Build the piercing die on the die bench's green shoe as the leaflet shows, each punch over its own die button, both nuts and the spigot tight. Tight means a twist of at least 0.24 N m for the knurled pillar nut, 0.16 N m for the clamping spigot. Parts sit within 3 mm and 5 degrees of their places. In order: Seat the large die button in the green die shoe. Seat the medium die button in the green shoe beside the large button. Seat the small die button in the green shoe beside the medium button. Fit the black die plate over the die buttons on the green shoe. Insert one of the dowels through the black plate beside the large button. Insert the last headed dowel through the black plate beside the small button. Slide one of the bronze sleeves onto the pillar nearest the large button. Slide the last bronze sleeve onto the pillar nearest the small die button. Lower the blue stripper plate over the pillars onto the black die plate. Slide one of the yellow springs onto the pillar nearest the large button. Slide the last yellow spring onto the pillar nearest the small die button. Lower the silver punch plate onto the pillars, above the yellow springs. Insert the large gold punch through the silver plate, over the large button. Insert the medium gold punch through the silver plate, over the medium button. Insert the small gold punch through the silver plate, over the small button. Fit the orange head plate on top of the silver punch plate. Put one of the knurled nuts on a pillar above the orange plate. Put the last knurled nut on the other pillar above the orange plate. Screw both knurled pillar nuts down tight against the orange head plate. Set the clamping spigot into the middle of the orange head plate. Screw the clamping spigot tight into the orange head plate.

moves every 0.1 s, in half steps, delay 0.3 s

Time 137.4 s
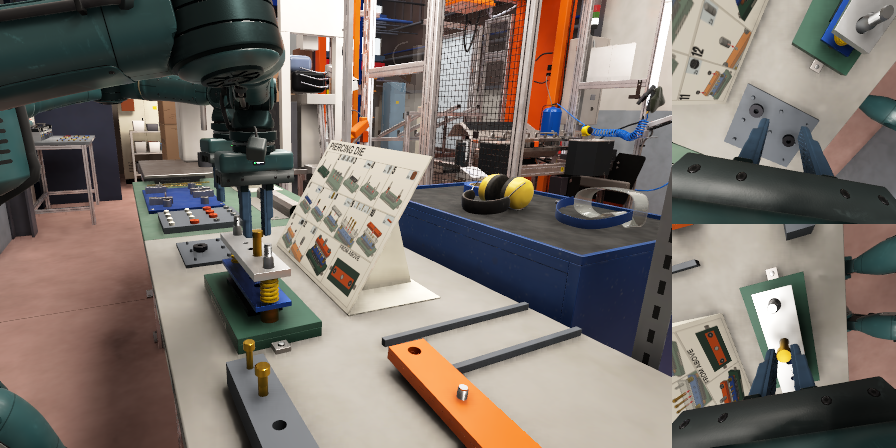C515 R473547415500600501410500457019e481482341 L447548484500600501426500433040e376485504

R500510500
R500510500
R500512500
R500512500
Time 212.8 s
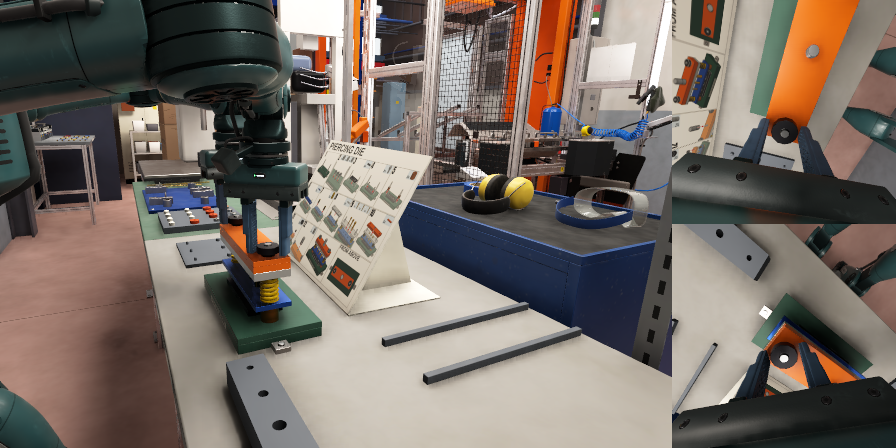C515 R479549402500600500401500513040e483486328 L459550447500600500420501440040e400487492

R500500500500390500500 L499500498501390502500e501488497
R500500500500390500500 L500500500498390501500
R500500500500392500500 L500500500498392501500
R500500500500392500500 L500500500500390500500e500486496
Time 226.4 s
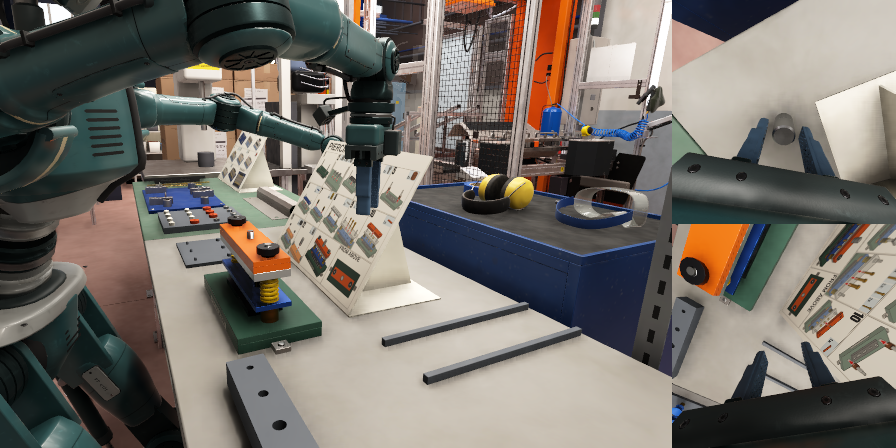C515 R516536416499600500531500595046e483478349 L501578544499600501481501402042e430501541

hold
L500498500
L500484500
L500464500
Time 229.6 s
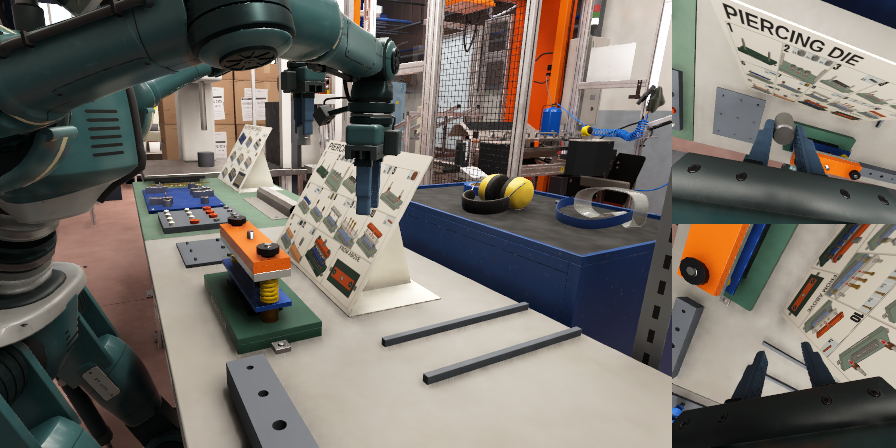C515 R516536416499600500531500595046e483478349 L487513485500600501554501416027e429467534

L471532393498464501500e538476444
L469532392498464501500
L471530396500466500500
L470530394500466500500
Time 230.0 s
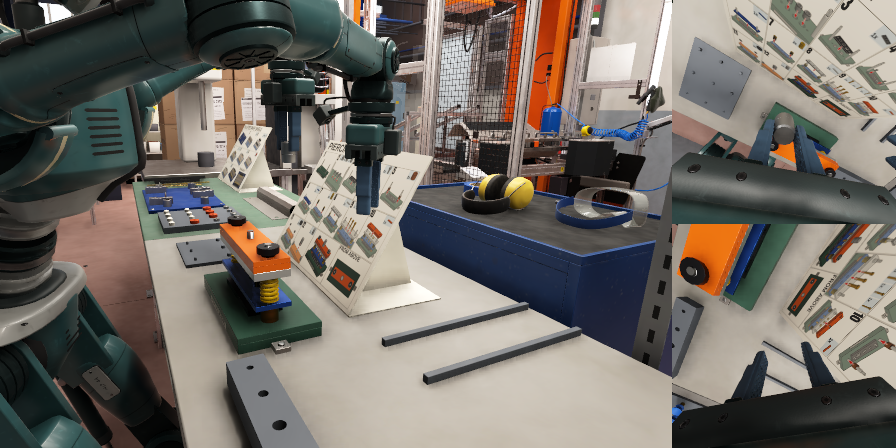C515 R516536416499600500531500595046e483478349 L481520463500600500573501431027e436464526

L470532394500464500500
L471534396499466498500
L476542416497472499500e526494425
L484552440497480499500
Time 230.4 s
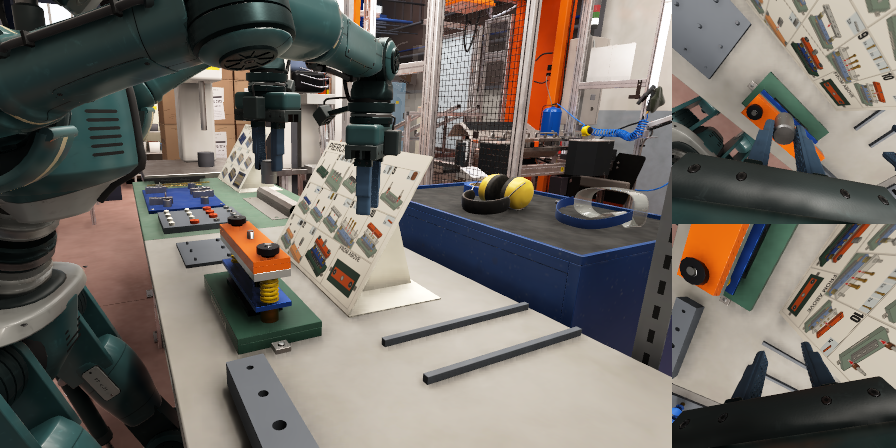C515 R516536416499600500531500595046e483478349 L475526441499600501587501452027e445460511

L493550469500488500500
L498540489500496500500
L500522500
hold
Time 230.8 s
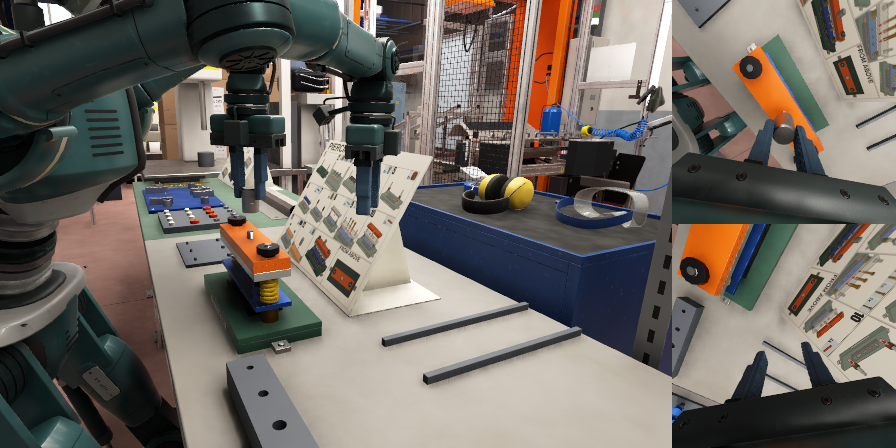C515 R516536416499600500531500595046e483478349 L470536425500600500595500468027e451459495

L500500500
hold
hold
hold
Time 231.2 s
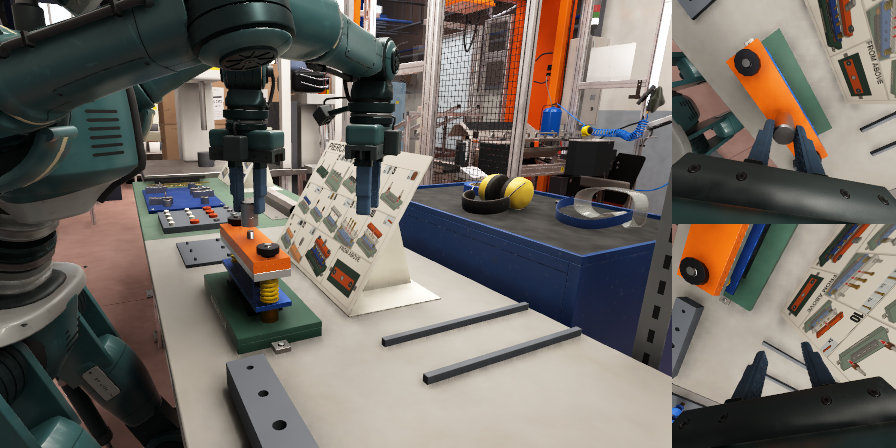C515 R516536416499600500531500595046e483478349 L470540425500600500595500469027e453461493

L500500500
L500504500
L500508500499500498500
L500510500
L500510500
L500510500
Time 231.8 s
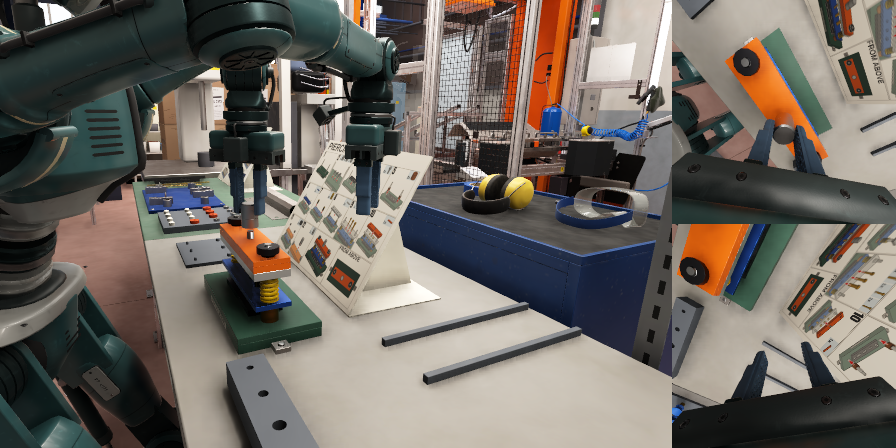C515 R516536416499600500531500595046e483478349 L470541424500600500595500469027e453461493

L500510500
L500510500
L500506500
L500498500
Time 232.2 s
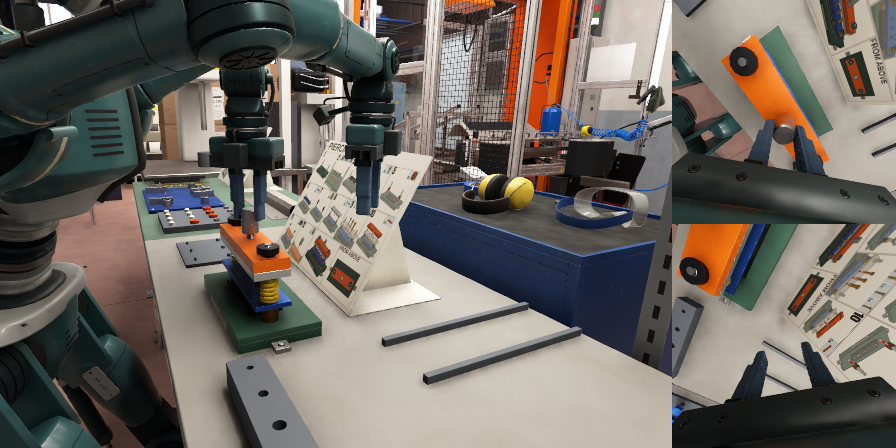C515 R516536416499600500531500595046e483478349 L470543424501600500595499469027e454462493

hold
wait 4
L500498500500544500500
L500498500500588500500
L500498500500608500500e510526513
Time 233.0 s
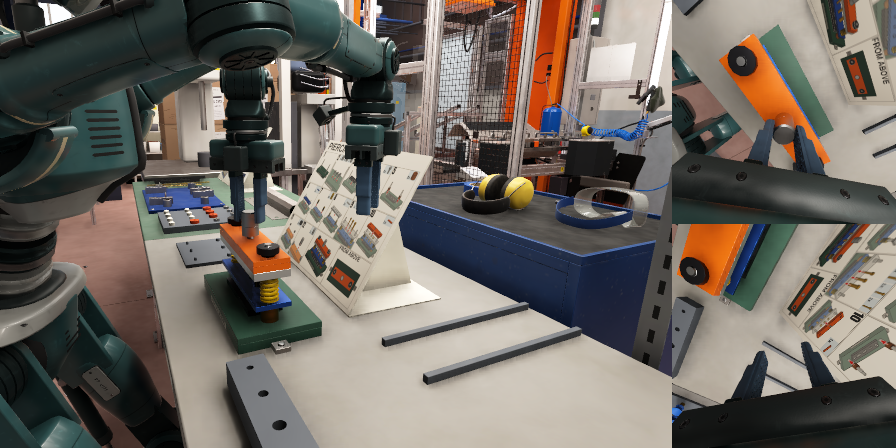C515 R516536416499600500531500595046e483478349 L470544424501600500595499469027e454462493

L500498500500608500500
L500498500500608500500
L502498499500608500500e508524509
L502496499500608500500
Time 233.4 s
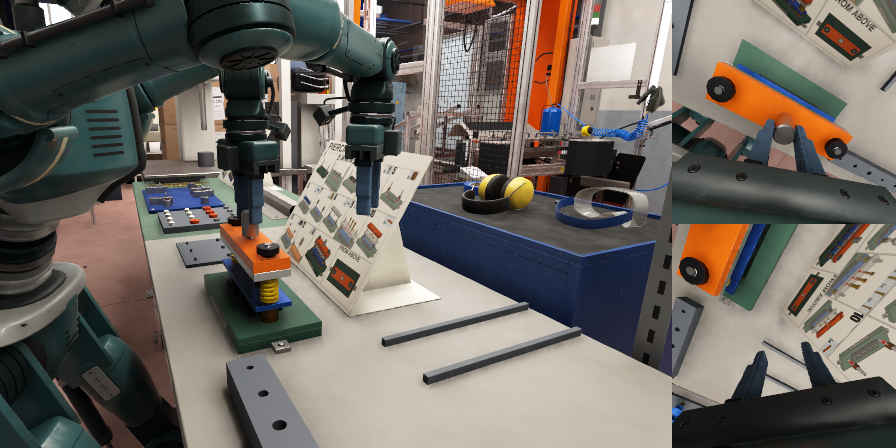C515 R516536416499600500531500595046e483478349 L470544424500600500561500421027e456467495

L502496499499608498500
L502496499499608498500e506520506
L502496499499608498500
L502496499499608498500e505518504
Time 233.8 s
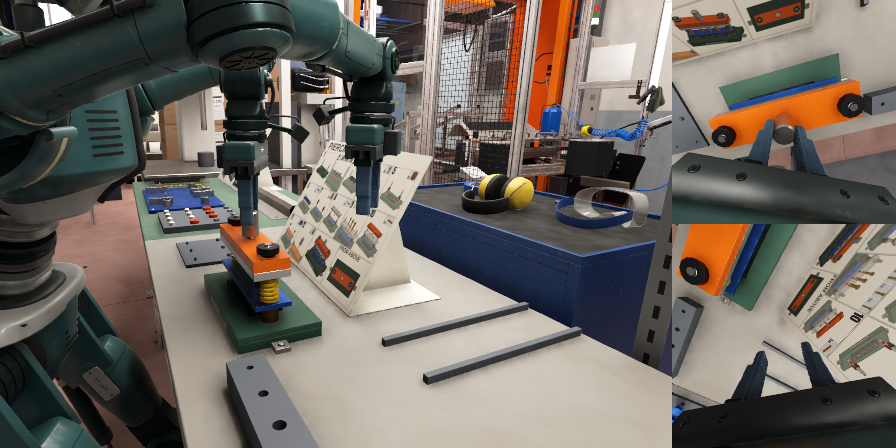C515 R516536416499600500531500595046e483479349 L470544425500600500488500401027e458472496

L501496497500608500500
L501496497500610500500e504514502
L501496497499608498500
L501494497499610498500
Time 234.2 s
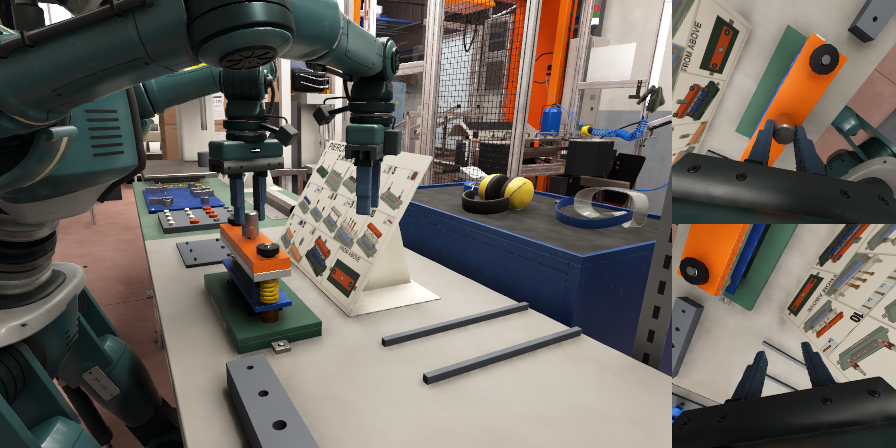C515 R516536416499600500531500595046e483478349 L470544425500600500421500438027e459477498

L501494497499608498500e503512501
L501494497499608498500
L501494497499610498500
L501494497499610498500e503514501
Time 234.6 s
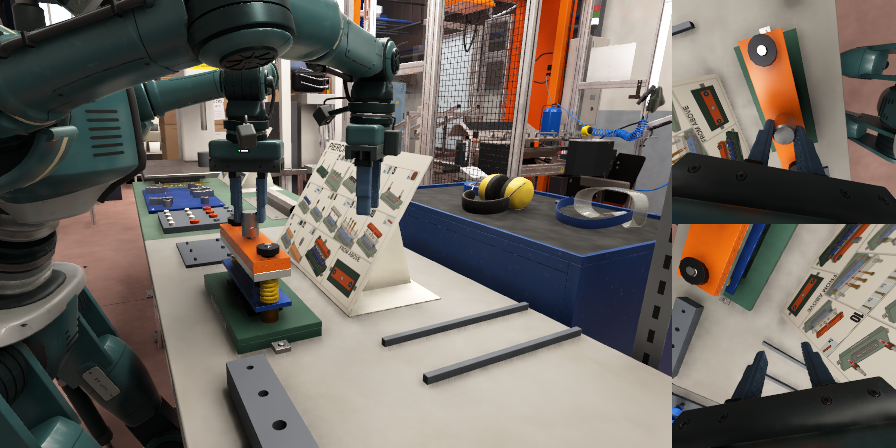C515 R516536416499600500531500595046e483479349 L470544425500600500401500511027e460481498

L501494497499608498500
L501494497499608498500
L501494497499608498500e501508502
L501494497499610498500
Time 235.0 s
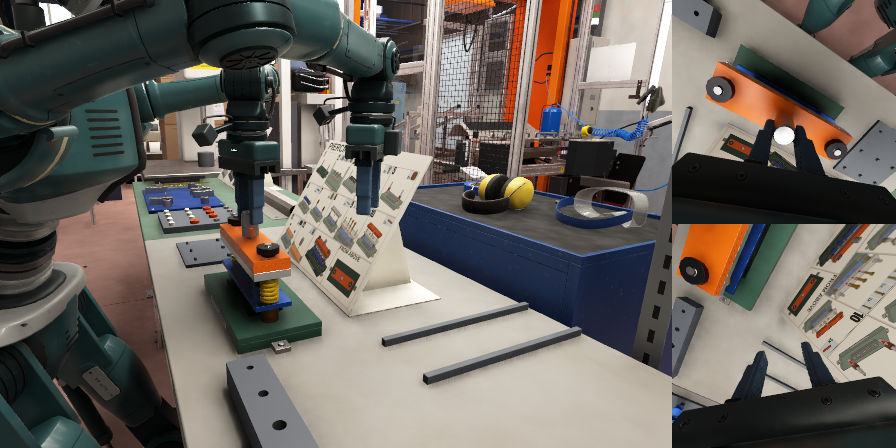C515 R516536416499600500531500595046e483478349 L470545425500600500438500579027e461484499

L501494497499610498500
L502492499499610498500e501508502
L502492499499610498500e499500503
L502492499499610498500
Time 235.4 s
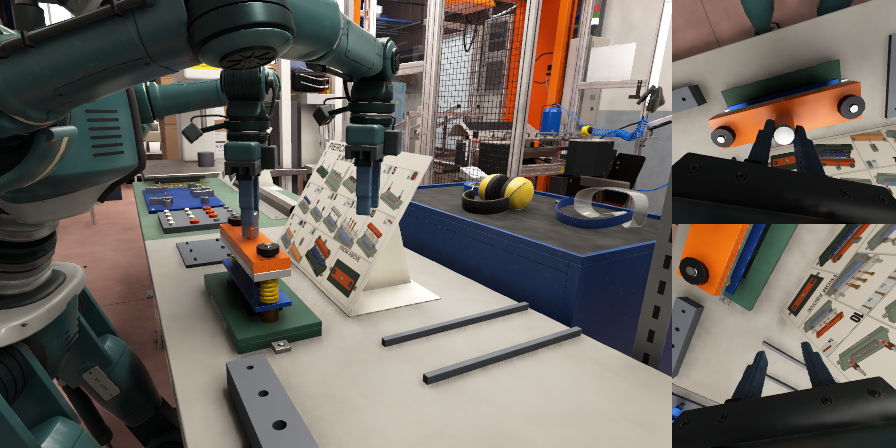C515 R516536416499600500531500595046e483478349 L470545425500600500511500599027e461487499

L502494499499600498510
L502494499499566498507
hold
L498500501500504500500
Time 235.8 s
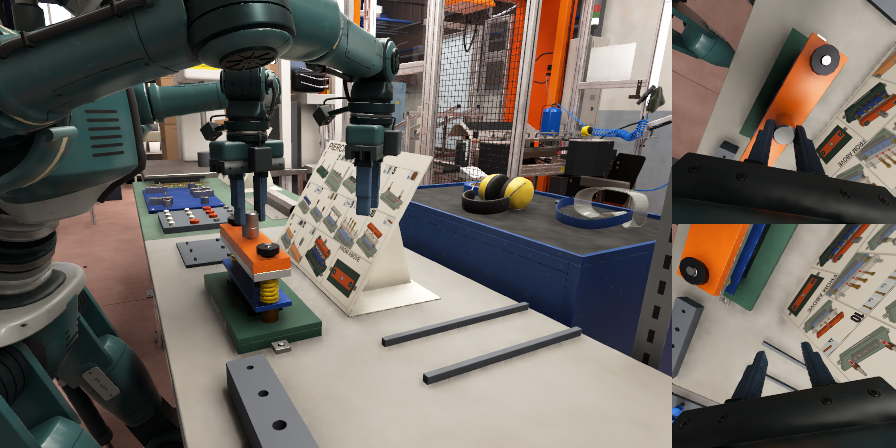C515 R516536416499600500531500595046e483479349 L470545424500600500578500562027e461489499

L498502501500492500500
L498500501500454500500
L500500500498414501500e498490501
L500500500498394501500
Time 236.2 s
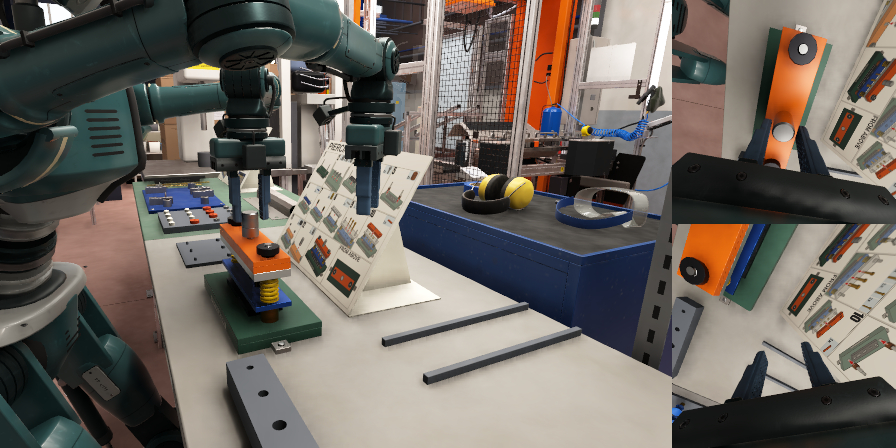C515 R516536416499600500531500595046e483478349 L470544424500600500589500546034e462490499

L500502500498388501500
L498502501501388502500e497482499
L500500500501388502500
L502498499500388500500
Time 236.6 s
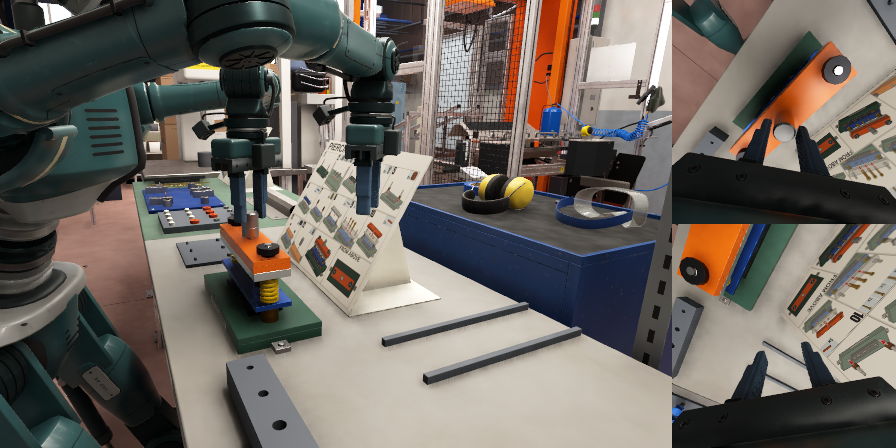C515 R516536416499600500531500595046e483478349 L470544424501600499547501588034e461489499

L500500500498388501500
L498500501498388501500e497486499
L500500500498388501500
L500500500501388502500
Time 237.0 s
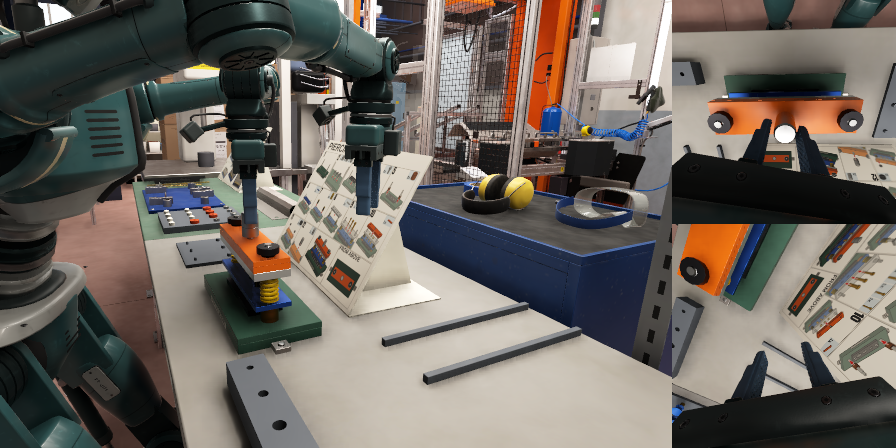C515 R516536416499600500531500595046e483479349 L470544424501600500468501595034e461486499

L500500500501388502500e497482495
L499500498500388500500
L499500498498390501500
L500500500498388501500e494478499
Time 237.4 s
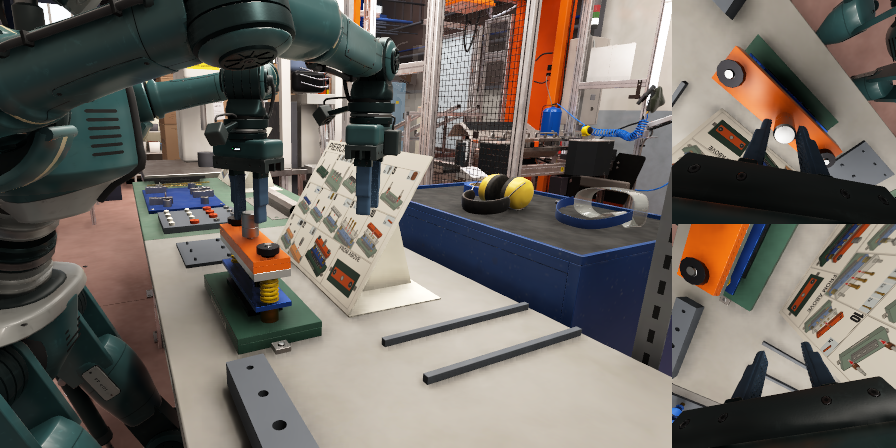C515 R516536416499600500531500595046e483478349 L470544425500600500409500542034e460483499

L501500502498388501500
L498500501501388502500
L498500501499388503500
L500500500500388500500e494478494
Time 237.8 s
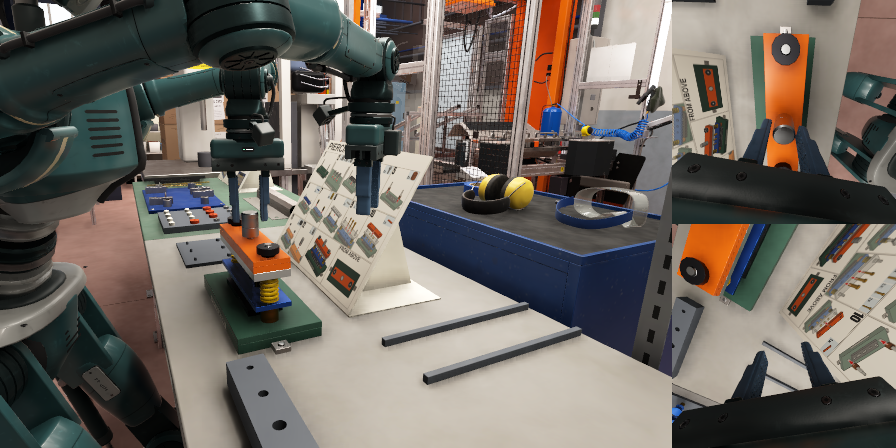C515 R516536416499600500531500595046e483479349 L470544424501600499407500464034e459479498

L500500500500388500500
L499500498500388500500
L500500500498388501500e491474494
L500500500498388501500
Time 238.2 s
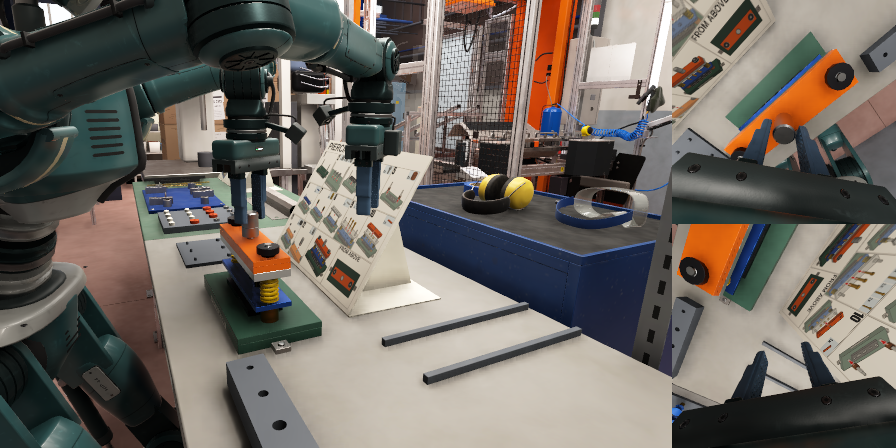C515 R516536416499600500531500595046e483479349 L470544424501600500461500408034e458475498

L500500500498386501500
L500500500501388502500e491474489
L500500500501388502500
L500500500500390500500
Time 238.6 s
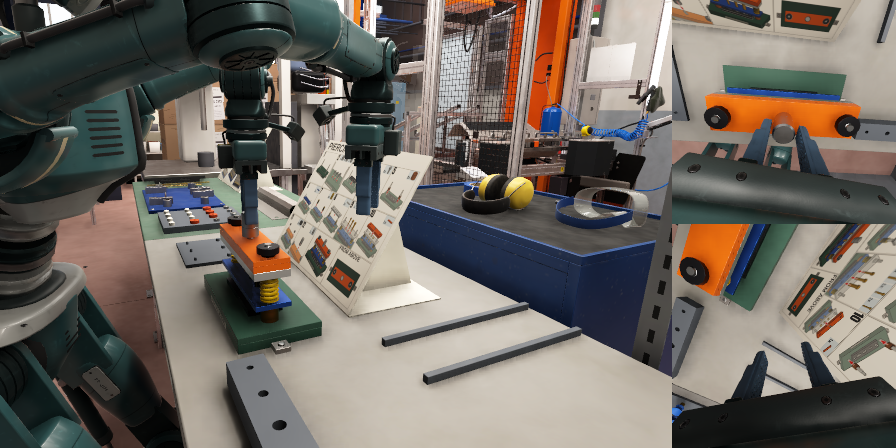C515 R516536416499600500531500595046e483479349 L470544424501600499540499408034e457470496

L498500501500396500500e488470488
L498500501500432500500
L500500500
hold
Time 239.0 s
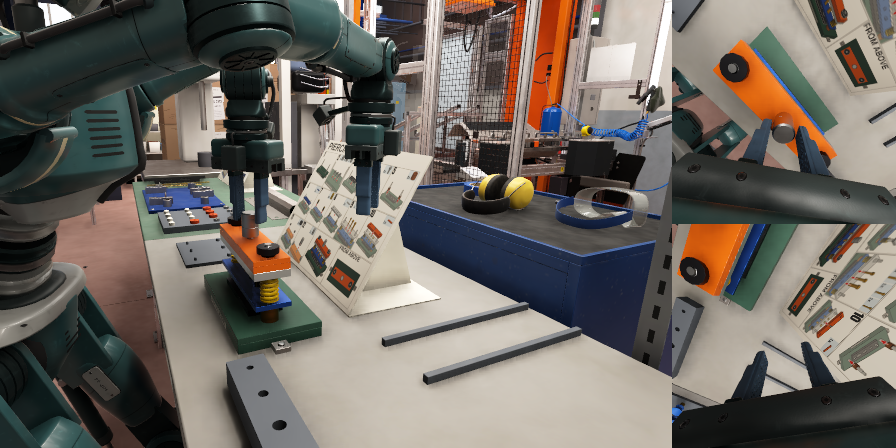C515 R516536416499600500531500595046e483479349 L470544424500600500594499465034e455465494

L500500500500500500479
L500500500
hold
hold
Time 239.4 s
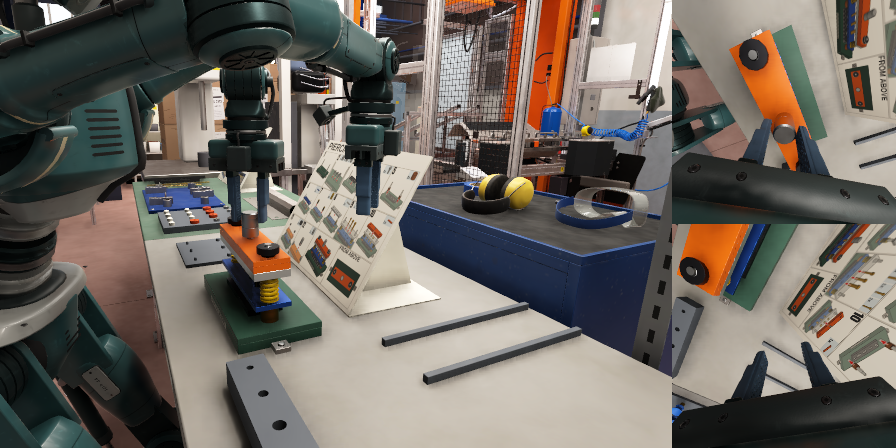C515 R516536416499600500531500595046e483478349 L470544424501600500599499485033e454462493

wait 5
L498500501
hold
hold
L498500501500546500500
L498500501500590500500
L498500501500612500500e511528514
L498500501500612500500
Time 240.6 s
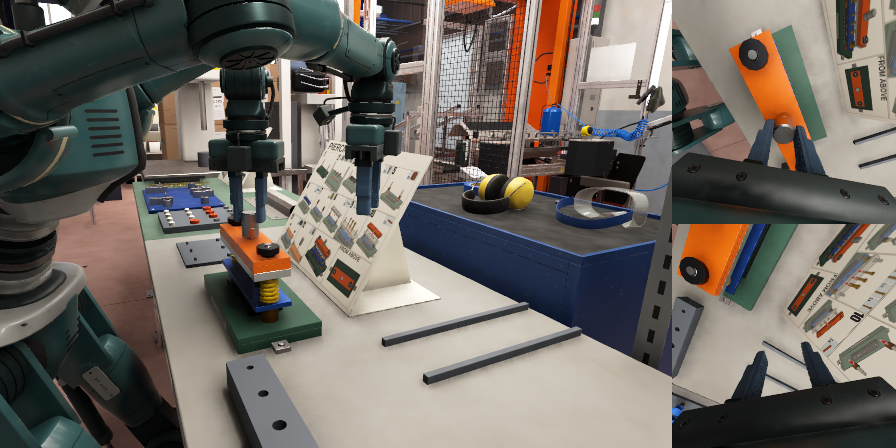C515 R516536416499600500531500595046e483478349 L470544424501600500598499483027e454462493

L500500500500614500500
L500500500500614500500e508526509
L500498500500614500500
L500498500499610498500
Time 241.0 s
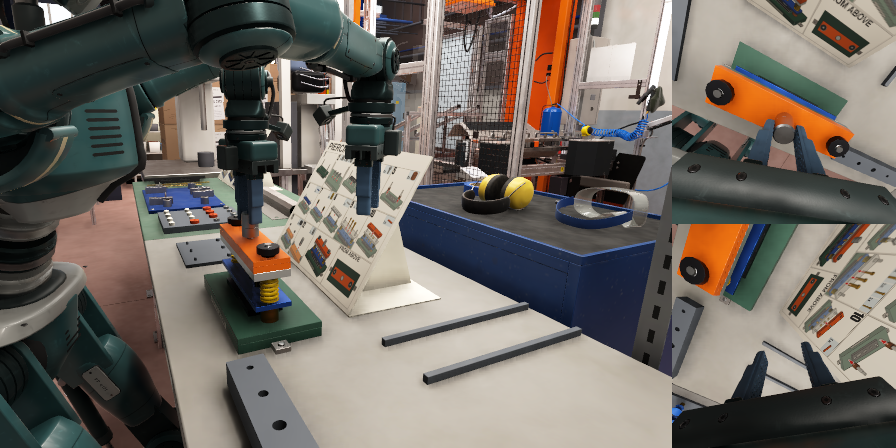C515 R516536416499600500531500595046e483478349 L470544424500600500558500418027e456467495

L500498500499612498500e507522507
L500498500499612498500
L500498500500612500500
L500498500500612500500e505518504
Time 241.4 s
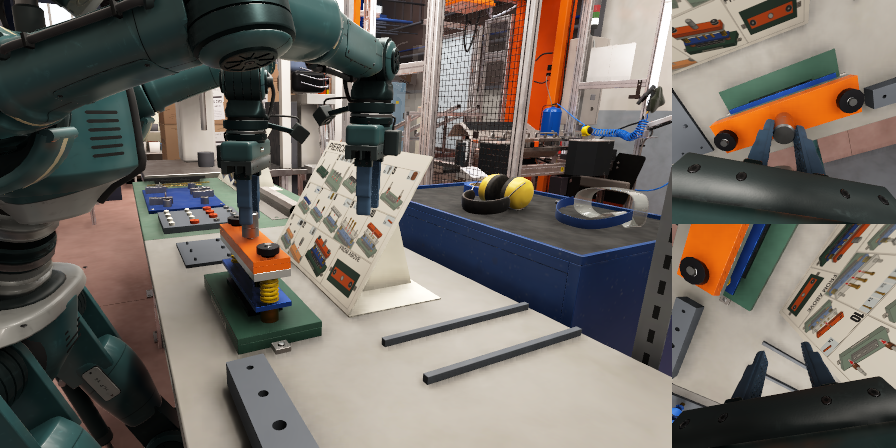C515 R516536416499600500531500595046e483479349 L470544425500600500480500402027e458473497

L499498498499612498500
L499498498499612498500
L499496498499612498500e504518502
L499496498501612497500
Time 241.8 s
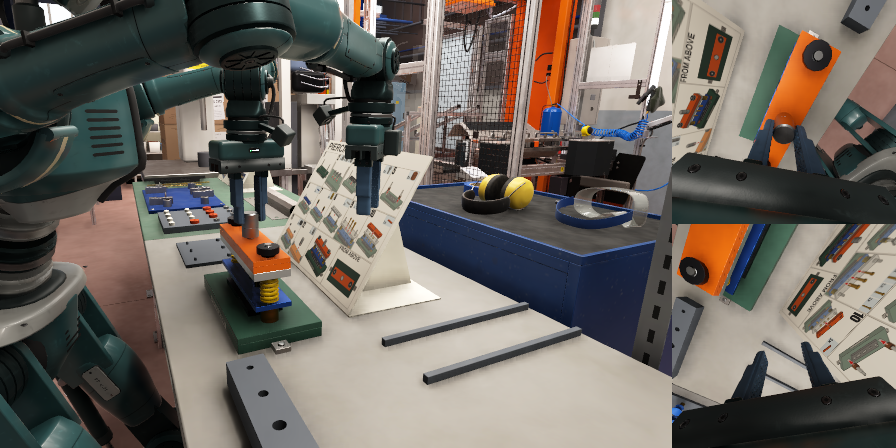C515 R516536416499600500531500595046e483478349 L470544425500600500415500447027e459478498

L499496498501612497500e503512501
L499496498499612498500
L499496498499612498500e501510502
L499496498499612498500
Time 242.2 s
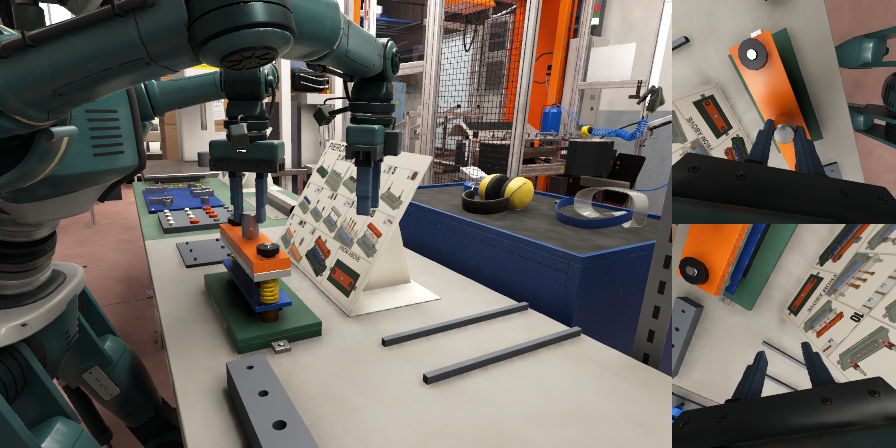C515 R516536416499600500531500595046e483478349 L470544425500600500403500525027e460482499

L499496498499612498500
L499496498499610498500e502512503
L499496498499612498500
L499496498499614498500
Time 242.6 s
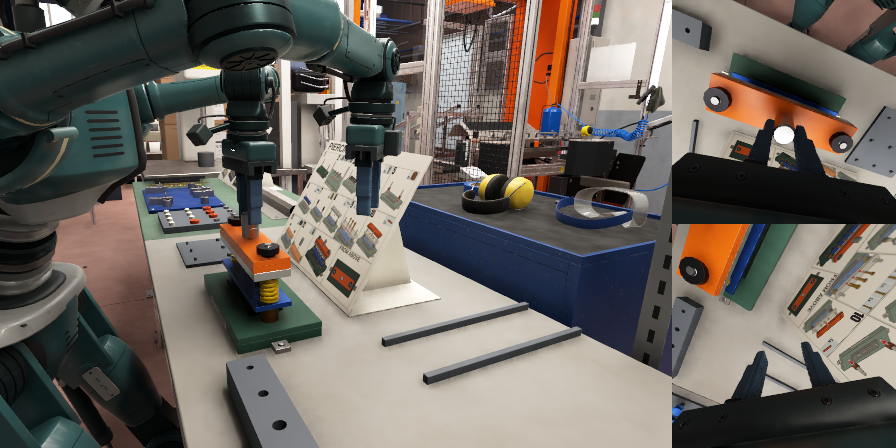C515 R516536416499600500531500595046e483479349 L470545425500600500451500587027e461485499

L500494500499612498500e500510504
L500494500499610498500
L500494500499612498500e499504503
L500494500499604498510
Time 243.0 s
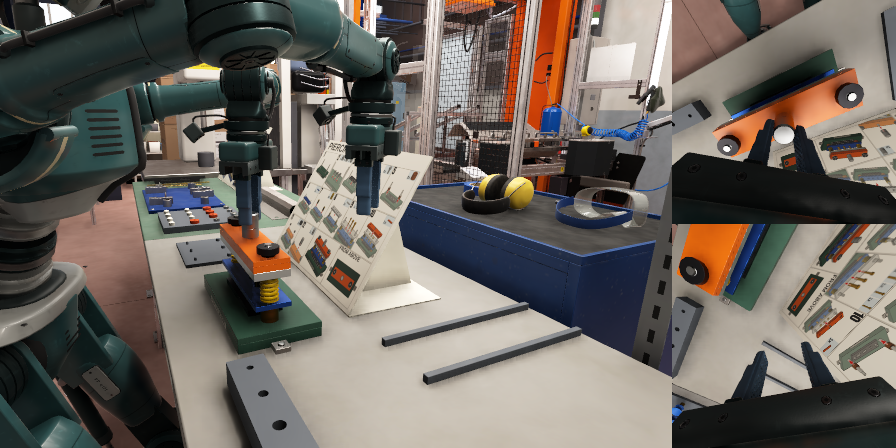C515 R516536416499600500531500595046e483478349 L470545425500600500529500596027e461488499

L500494500499568498507
L500498500500526500500
L500502500
L500502500500492500500
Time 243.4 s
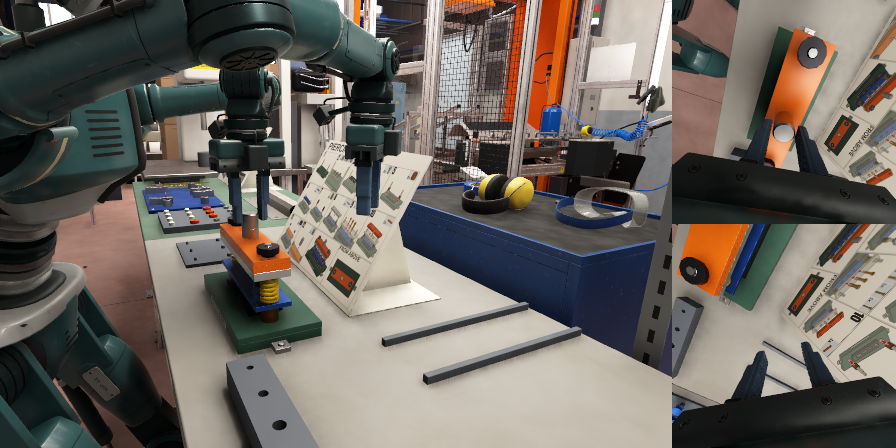C515 R516536416499600500531500595046e483479349 L470544424500600499587500550036e461490499

L498502501500454500500
L500500500500414500500
L500500500498392501500e497482499
L500500500498388501500
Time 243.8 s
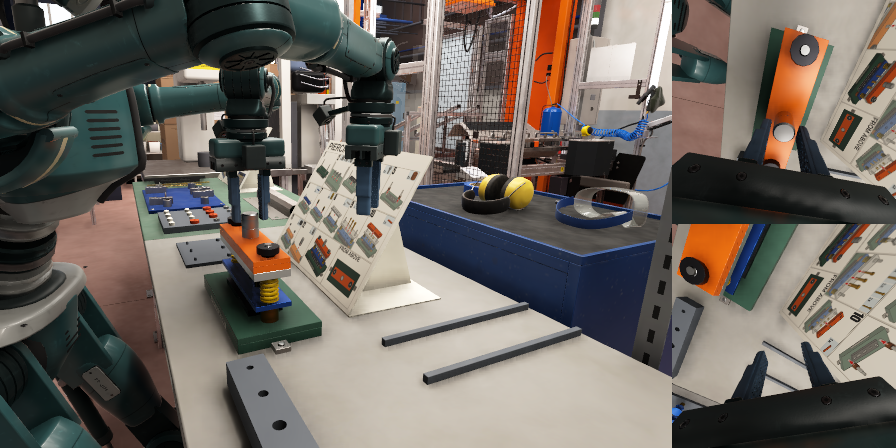C515 R516536416499600500531500595046e483479349 L470544424500600499587500550034e461490499

L500500500499388503500
L500500500501388502500
L500500500500388500500
L498500501500390500500e497484499
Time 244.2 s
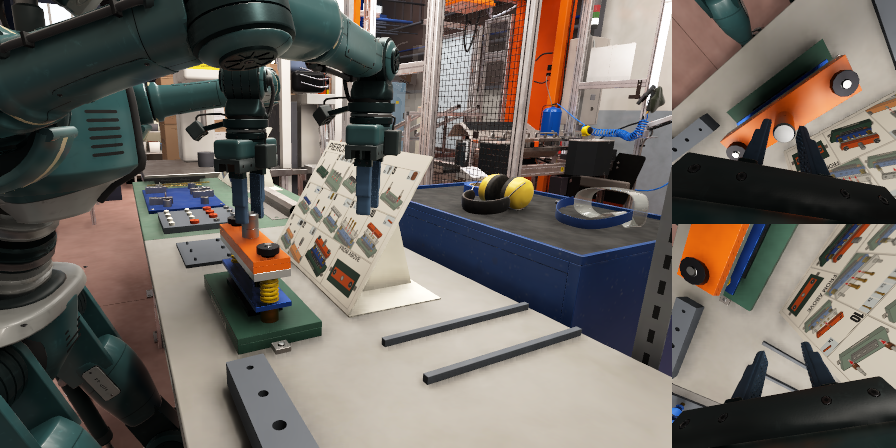C515 R516536416499600500531500595046e483478349 L470544425501600499528501596034e461488499

L498500501498388501500
L500500500498388501500
L500502500499388503500e496482498
L500500500501388502500
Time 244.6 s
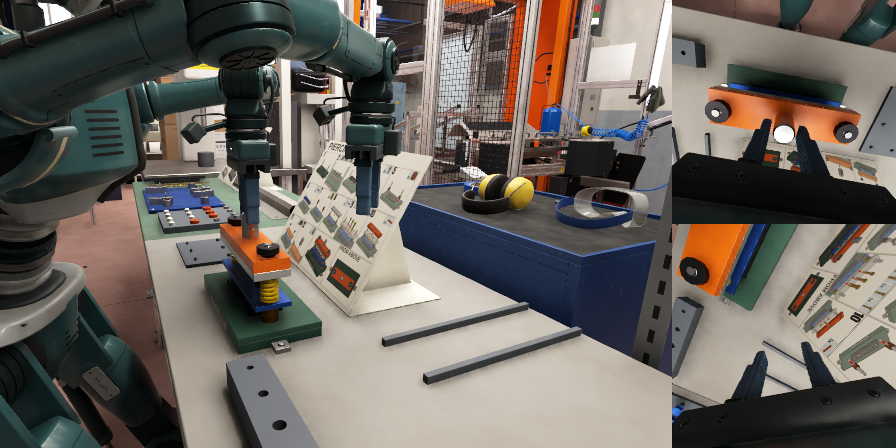C515 R516536416499600500531500595046e483478349 L470544425501600500450501587034e461486499

L500498500500388500500
L500500500500388500500
L500500500498388501500e496482498
L500500500498388501500
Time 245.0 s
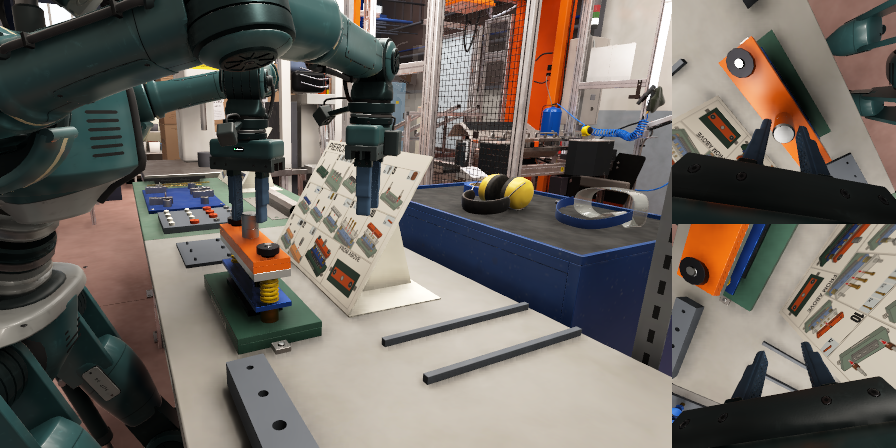C515 R516536416499600500531500595046e483479349 L470544424500600500403501523034e460482499

L500500500499388503500
L500500500499388503500e494478494
L500500500500388500500
L500500500500390500500
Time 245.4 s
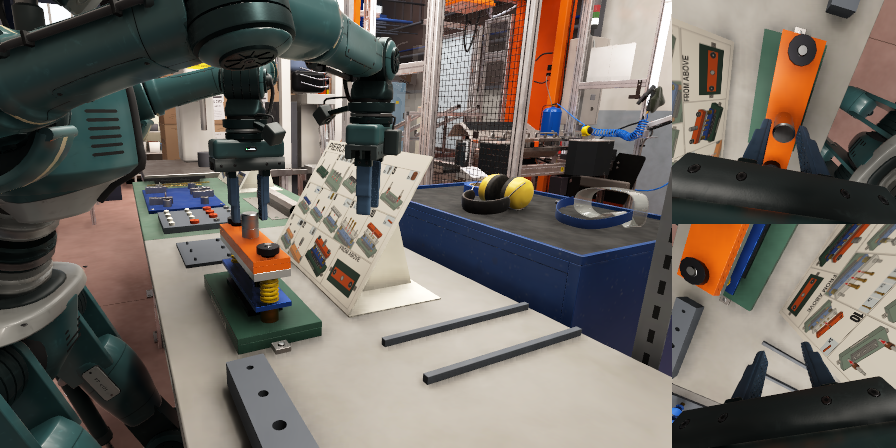C515 R516536416499600500531500595046e483478349 L470544425501600499416500446034e459478498

L497502499500390500500
L500500500498388501500e493476493
L500500500498388501500
L500500500498388501500
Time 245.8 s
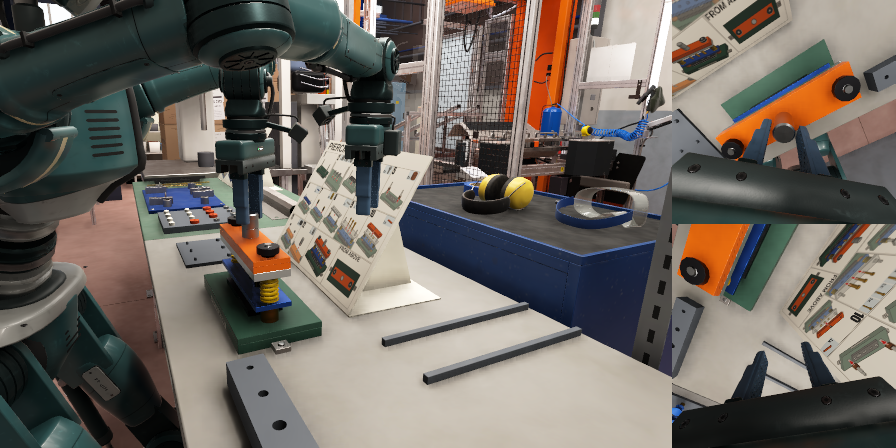C515 R516536416499600500531500595046e483479349 L470544425501600500481500402034e458474497

L498502501501390502500e491474489
L500500500501388502500
L500500500500388500500
L500500500500394500500e488472488
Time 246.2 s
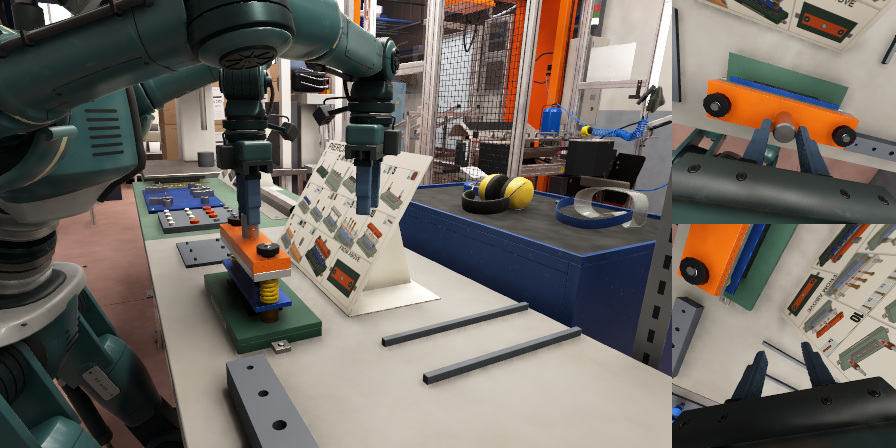C515 R516536416499600500531500595046e483478349 L470544424501600499558499418034e457470496

L500500500500432500500
hold
hold
L500500500500500500479
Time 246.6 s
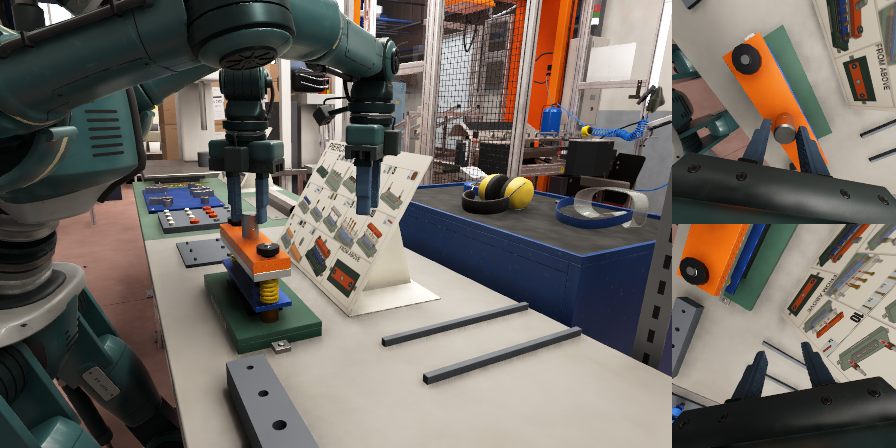C515 R516536416499600500531500595046e483479349 L470544425501600500598499481034e455464494

hold
hold
L498500501
hold
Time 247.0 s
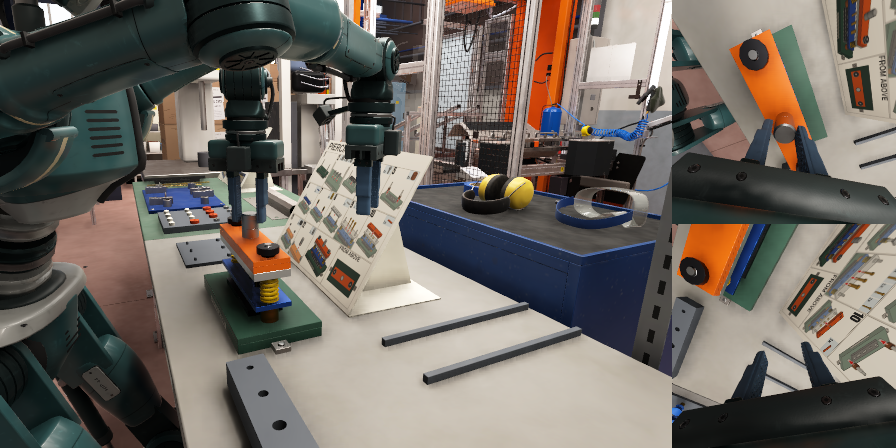C515 R516536416499600500531500595046e483479349 L470544424501600500599499485028e454463493

hold
L498500501500546500500
L498500501500590500500
L498500501500612500500e510526513
L498498501500614500500
L500498500500612500500
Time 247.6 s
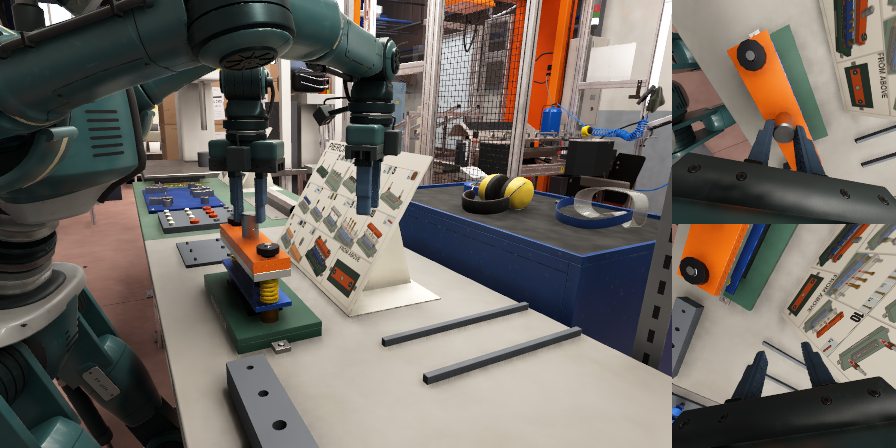C515 R516536416499600500531500595046e483479349 L470544424501600500597499474027e454464494

L500498500500612500500e509526511
L500498500500610500500
L500498500499612498500
L500498500499612498500e506520506
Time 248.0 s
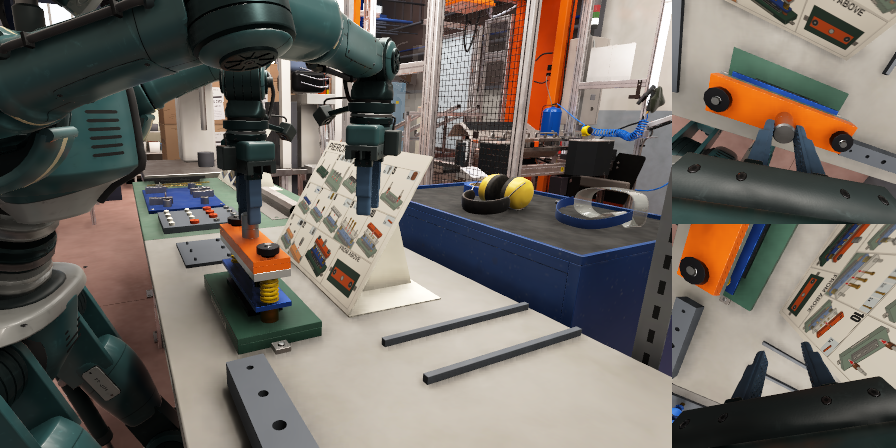C515 R516536416499600500531500595046e483479349 L470544424500600500548500412027e457470496

L500498500499612498500
L500496500499614498500
L500496500500612500500e504518502
L499496498500610500500
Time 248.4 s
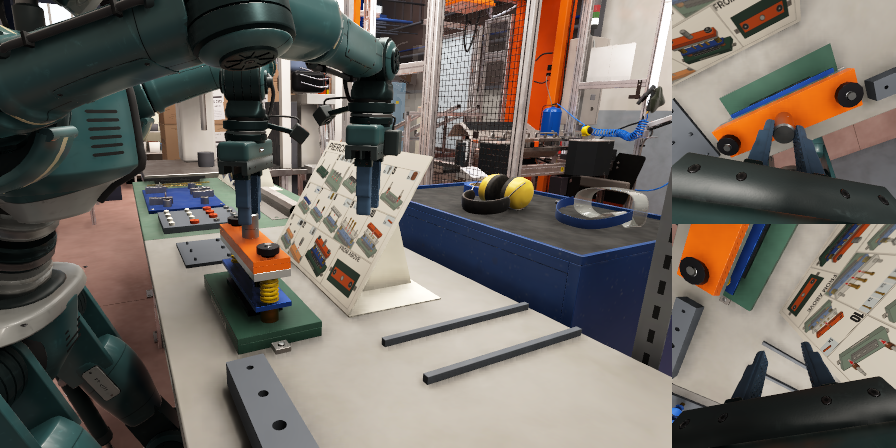C515 R516536416499600500531500595046e483478349 L470544425500600500471500404027e458475497

L499496498499612498500
L499496498499612498500e504514502
L499496498499612498500
L499496498501612497500
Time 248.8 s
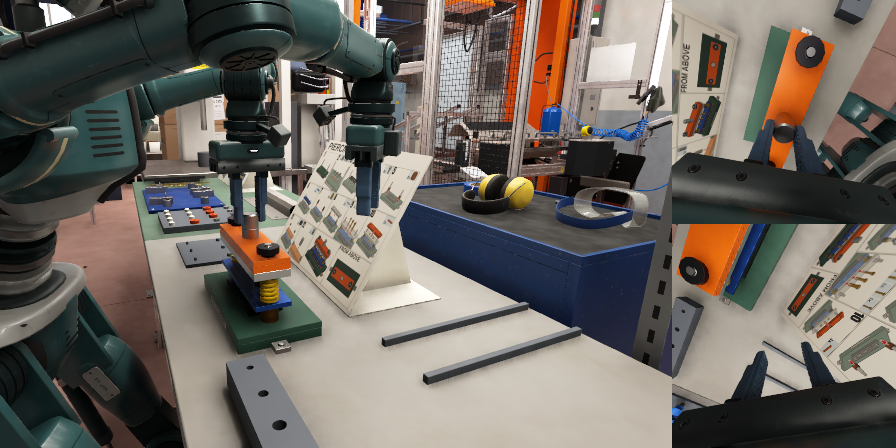C515 R516536416499600500531500595046e483479349 L470545425500600500410500456027e459479498

L499496498501612497500e503514501
L499496498499612498500
L499494498499612498500e501508502
L499494498499612498500
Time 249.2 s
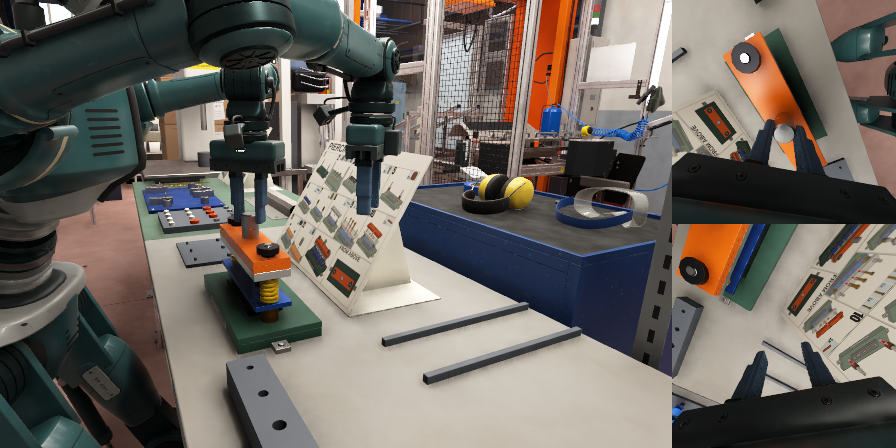C515 R516536416499600500531500595046e483478349 L470545425500600500406500534027e460483499

L499494498499612498500
L499494498499612498500e501508502
L499494498499614498500
L499494498499614498500
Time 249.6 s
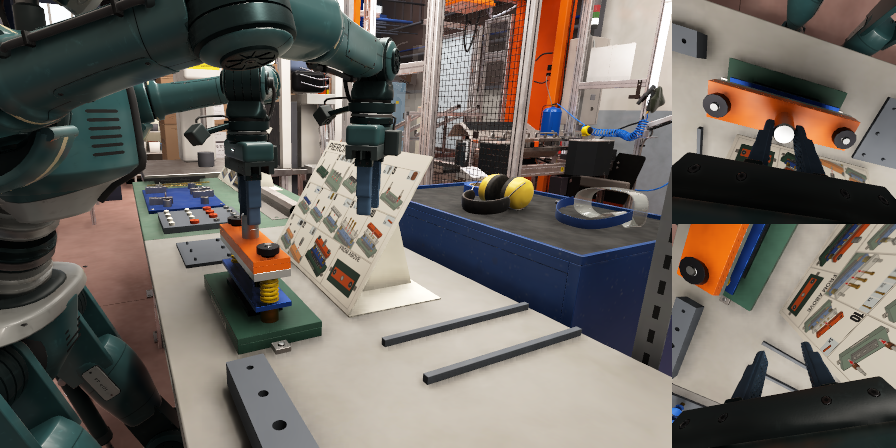C515 R516536416499600500531500595046e483478349 L470545425500600500459500591027e461486499

L500494500499612498500
L500494500499610498500e499504503
L500494500499604498510
L500494500499568498507
